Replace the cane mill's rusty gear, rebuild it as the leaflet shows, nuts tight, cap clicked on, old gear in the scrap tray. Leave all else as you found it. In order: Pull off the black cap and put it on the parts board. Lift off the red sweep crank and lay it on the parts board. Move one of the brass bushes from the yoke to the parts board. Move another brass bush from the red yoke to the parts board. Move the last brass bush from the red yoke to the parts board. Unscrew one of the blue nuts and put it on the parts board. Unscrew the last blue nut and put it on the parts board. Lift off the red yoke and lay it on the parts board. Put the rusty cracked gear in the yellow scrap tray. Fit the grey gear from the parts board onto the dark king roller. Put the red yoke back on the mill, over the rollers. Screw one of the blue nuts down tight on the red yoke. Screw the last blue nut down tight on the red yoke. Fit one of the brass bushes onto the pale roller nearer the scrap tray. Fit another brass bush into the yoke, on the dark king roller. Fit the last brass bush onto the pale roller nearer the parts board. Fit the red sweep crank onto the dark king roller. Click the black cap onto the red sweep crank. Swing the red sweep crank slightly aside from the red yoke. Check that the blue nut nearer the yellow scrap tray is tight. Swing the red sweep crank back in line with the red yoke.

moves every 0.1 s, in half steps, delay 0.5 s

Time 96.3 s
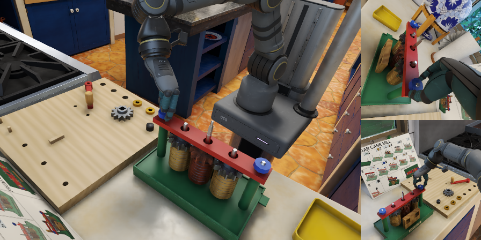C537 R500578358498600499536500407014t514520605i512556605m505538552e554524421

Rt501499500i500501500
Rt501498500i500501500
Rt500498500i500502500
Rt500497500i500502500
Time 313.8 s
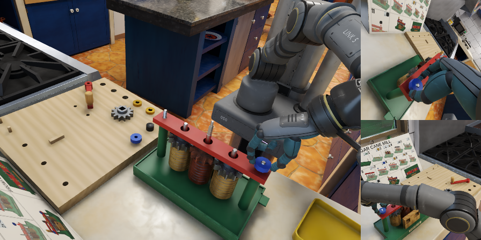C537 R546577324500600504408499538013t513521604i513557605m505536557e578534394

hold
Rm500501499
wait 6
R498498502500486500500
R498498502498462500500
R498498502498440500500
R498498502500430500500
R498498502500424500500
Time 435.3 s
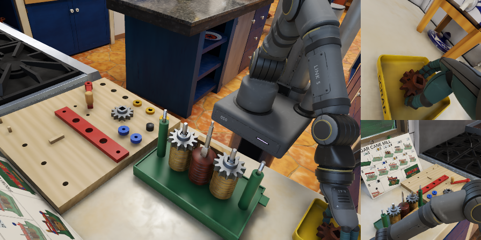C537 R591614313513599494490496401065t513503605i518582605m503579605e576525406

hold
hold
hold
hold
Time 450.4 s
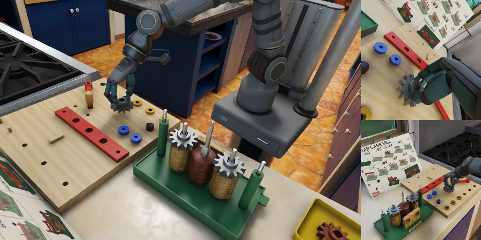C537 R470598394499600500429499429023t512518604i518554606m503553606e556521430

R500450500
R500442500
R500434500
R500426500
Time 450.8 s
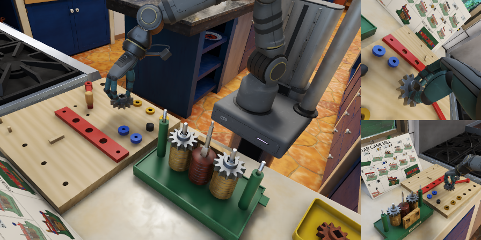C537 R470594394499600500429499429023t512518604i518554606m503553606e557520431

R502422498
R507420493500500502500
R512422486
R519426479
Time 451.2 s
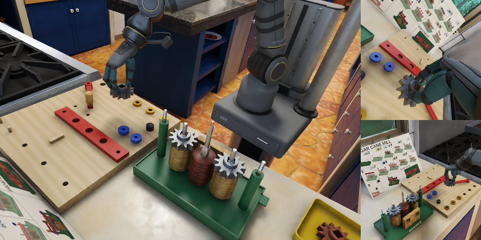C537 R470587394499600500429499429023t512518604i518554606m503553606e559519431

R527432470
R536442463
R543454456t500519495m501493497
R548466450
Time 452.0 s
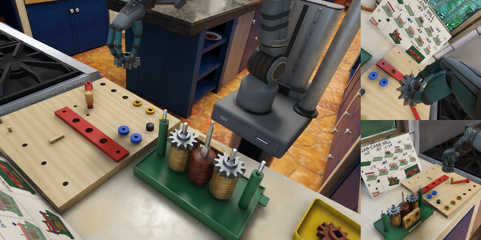C537 R476560388497600500429498429023t512518604i518554606m503553606e566517433

R555498443t502519495m501492497
R555498443
R555498443
R555498443
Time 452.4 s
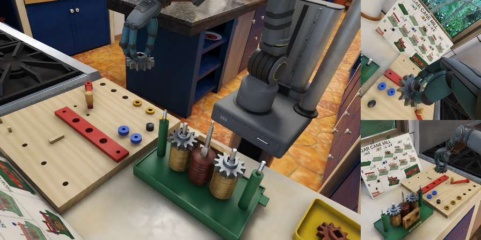C537 R485557379497600500429498429023t511519604i518554606m503554606e571516434

R555496443
R555496443t503520495
R555498443
R555498443
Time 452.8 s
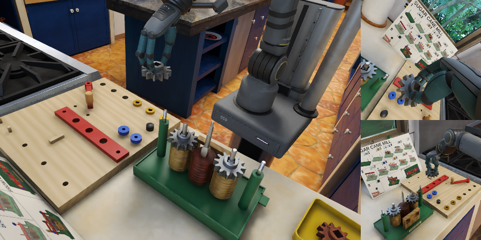C537 R495557369497600500429498429023t511518604i518554606m504554606e575515435

R555498443500498502500
R552498447
R550498449
R543498454
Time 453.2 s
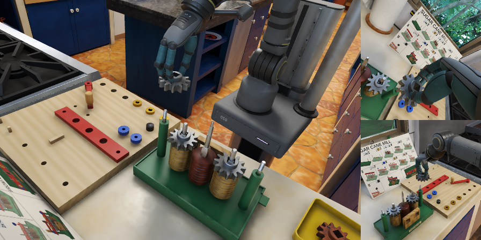C537 R505557359497600500429499429023t512518604i518554606m504554606e576515435

R536500459
R531506466
R524510473
R516514484
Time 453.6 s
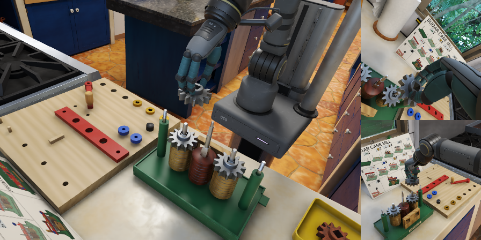C537 R514557350497600500430498429023t512518605i518554606m504554606e577515434

R509516491
R502514498
R500510500
hold
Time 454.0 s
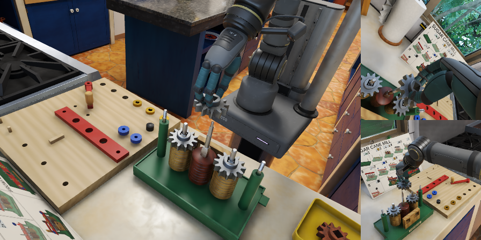C537 R521557342496600500430498429023t512518605i518554606m504554606e576515431

Rt503520495
hold
R498498502
hold
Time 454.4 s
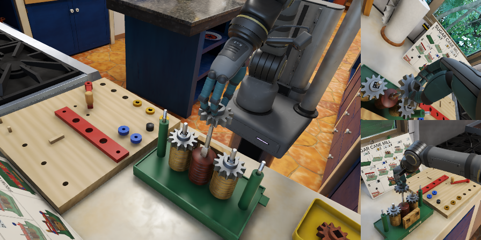C537 R523560340496600500430498429023t512518605i518554606m504554606e576516430

hold
hold
R498500502
R498502502500502500500
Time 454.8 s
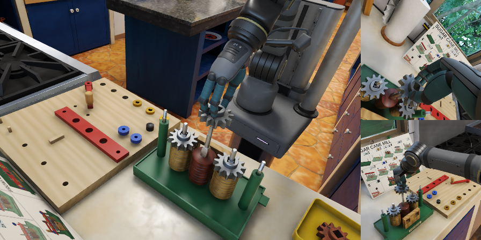C537 R523561340497600500430498429023t513518605i518554606m504553606e576516430

R496506501
R496508501
R496510501500502500500
R498510502
R498510500500504500500
R500512500
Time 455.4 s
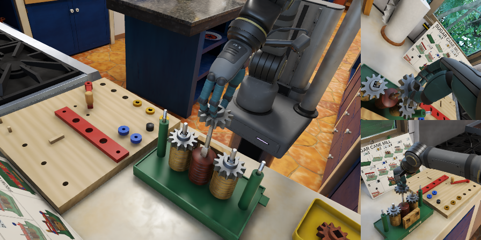C537 R523561340496600500430498429023t513518605i518554606m504553606e576516430

R500512500
R500512502
R498512502
R498512502
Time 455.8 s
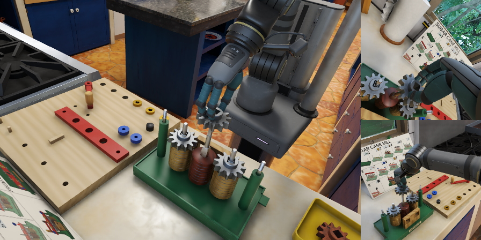C537 R523563340496600500429498430023t513518605i518554606m504553606e576516430

R498512500
R500512500
R500512500
R500512502
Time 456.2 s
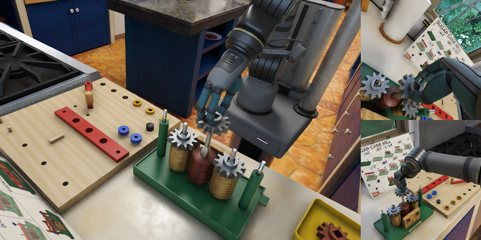C537 R523565340496600500428498431023t513518605i518554606m504553606e576516430

R498512500
R498512500
R498514500
R498514502
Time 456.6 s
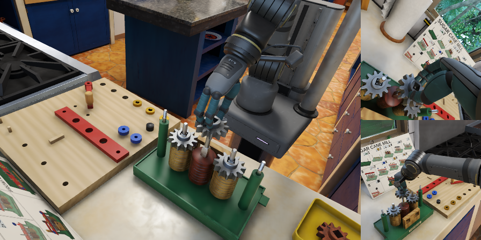C537 R523568340496600500428498431023t513518605i518554606m504553606e576516430

R498512502
R498512502
R500512500
R500512500
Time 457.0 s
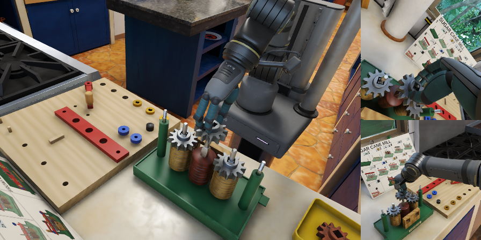C537 R523570340496600500428498431023t513518605i518554606m504553606e576516430

R500510500
R498510502
R498512502
R498512502
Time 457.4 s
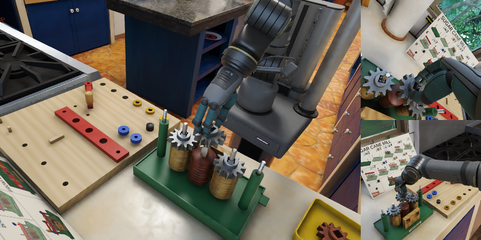C537 R523573340496600500428498431023t513518605i518554606m504553606e576516430

R498510500
R498506500
R498504500
hold
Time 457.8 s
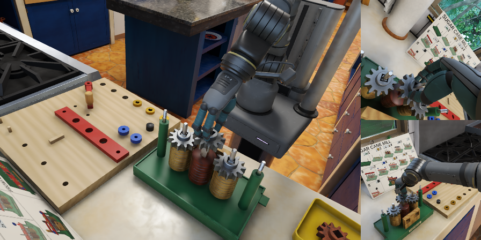C537 R523575340496600500428498431023t513518605i518554606m504553606e576516429

R500500502
hold
hold
hold
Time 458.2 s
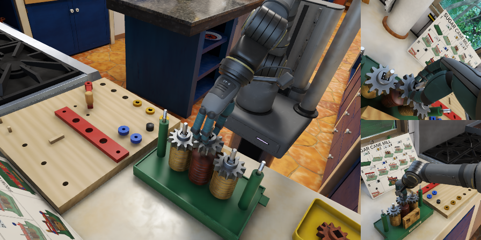C537 R523578340496600500428498431023t513518605i518554606m504553606e575516429

R498498500
R498500500
R498504500
R500506502
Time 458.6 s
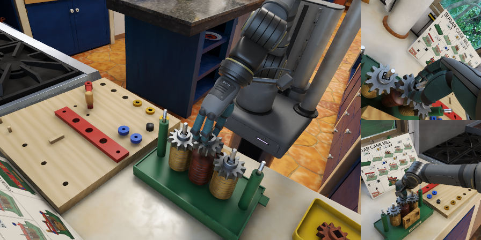C537 R523578340496600500428498431023t513518605i518554606m504553606e575516429

R500506502
R500506502
R498506500
R498506500
R498506502
R500506502
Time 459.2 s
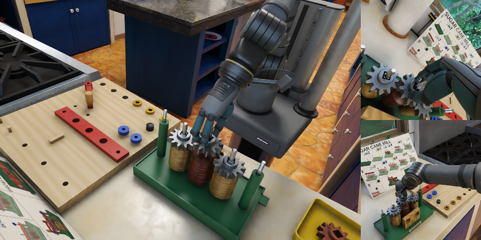C537 R523579340496600500428498431023t513518605i518554606m504553606e575516429

R500506502
R500506500
R500506500
R500506500
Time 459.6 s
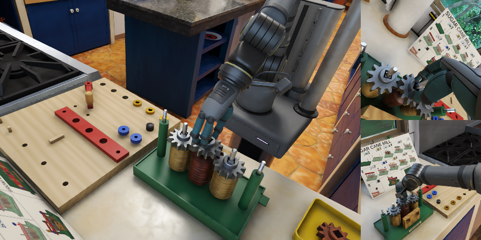C537 R523580340496600500428498431023t513518605i518554606m504553606e575516428

R500504500
R498504500t501520494i499488496
R498506500
R498506500
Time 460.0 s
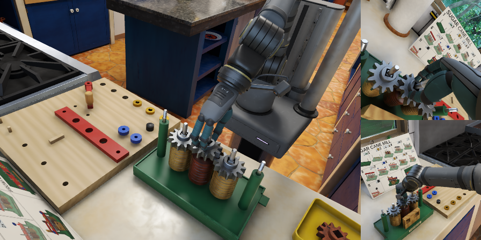C537 R523582340496600500428498431023t513518605i518554606m504553606e575516428

R500506502
R500506502
R500506502
R498506500
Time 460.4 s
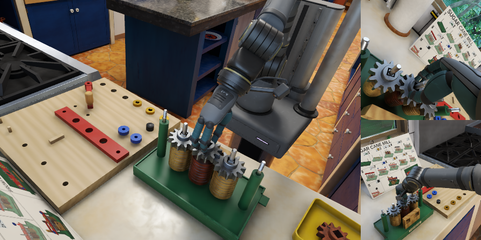C537 R523583340496600500428498431023t513518605i518554606m504553606e575516428

R498504500
R498504500
hold
R498498500
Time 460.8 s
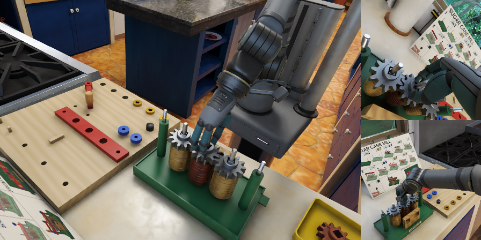C537 R523584340496600500428498431022t513518604i518554606m504553606e575516428

hold
hold
hold
hold
hold
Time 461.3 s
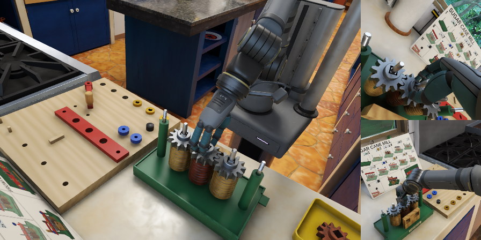C537 R523585340496600500428498431022t513518604i518554606m504553606e575516427

Rt501511497i500494498m500496498
Rt500501500i500499500m500499500
Rt500499500i500501500m500501500
Rt500499500i500502500m500502500
Rt500499500i500502500m500503500
Rt500498500i500503500m500503500
Rt500493500i500510500m500510500
Rt500489500i500514500m500514500
Rt500489500i500515499m500515499
Rt500494500
Rt500498500
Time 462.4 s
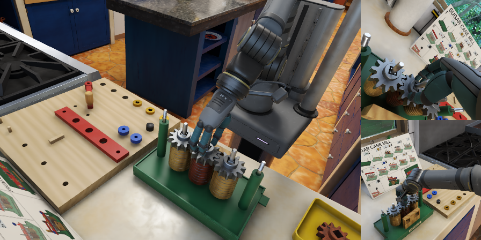C537 R523585340496600500428498431027t513516604i518556606m504556606e575516427

hold
Rt500501500
hold
hold
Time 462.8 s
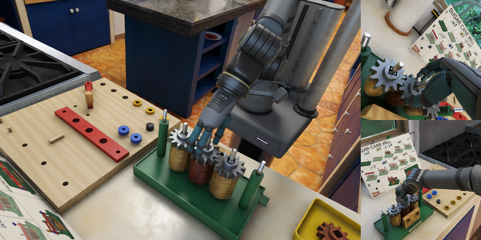C537 R523585340496600500428498431050t513506605i518569606m504569606e575516427

R498498502
hold
hold
R498498500
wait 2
R500500500
R500498500
R500494500
R498484502
R498472502
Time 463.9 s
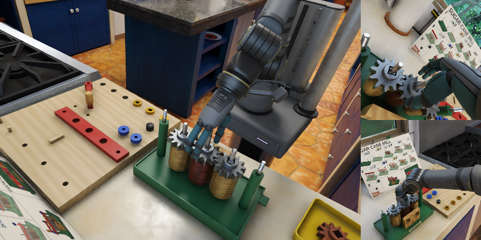C537 R523585340496600500428498431056t512505605i518574605m504574605e575516427

R498458502
R500446500
R500432500
R498418502
R487412506500498500500
R463416517
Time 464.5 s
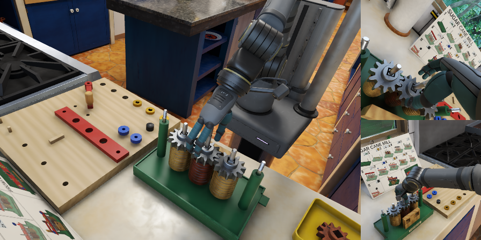C537 R523582340496600500428498431056t512505605i518574605m504574605e575516428

R435438527
R412468538500498500500
R396494546500496500500
R390506549500494500500
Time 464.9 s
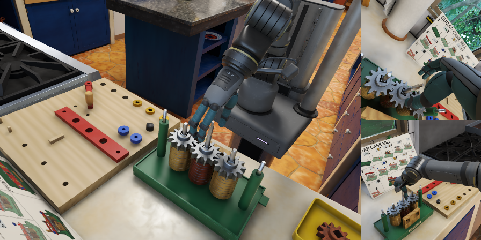C537 R523571340496600500428498431056t512505605i518574605m504574605e576516430

R388510550
R390510551500496498500
R392510551500496498500
R392508549500494498500
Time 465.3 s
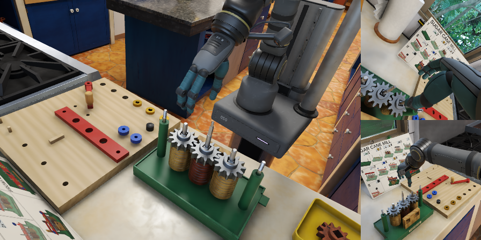C537 R514559344496600500429498430056t512505605i518574605m504574605e575516430

R390510549500494500500
R392512549
R394518549500496500500
R398528548500496500500
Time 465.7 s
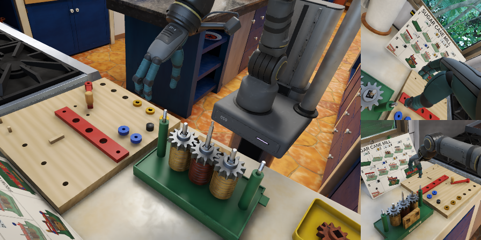C537 R495561353497600500431498428056t512505605i518574605m504574605e568517427

R405548545498494500500
R415568540498494500500
R433588531
R455602520500496500500
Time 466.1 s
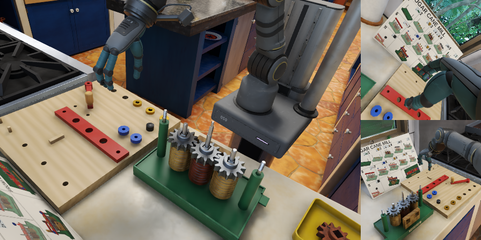C537 R476562361498600501434499425056t512505605i518574605m504574605e557522424

R475606508500496500500
R489604504
R496594501
R500584500
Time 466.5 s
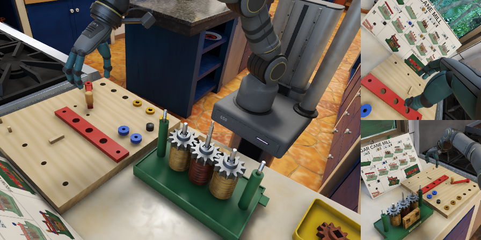C537 R459570369499600500436499423056t512505605i518574605m504574605e544530423

R500570500
R500558500
R500542500
R500530500
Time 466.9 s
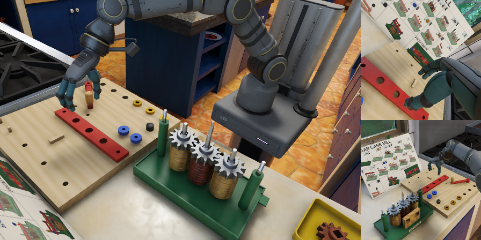C537 R453588372499600500438500422056t512505605i518574605m504574605e538535423

R500516500
hold
hold
hold
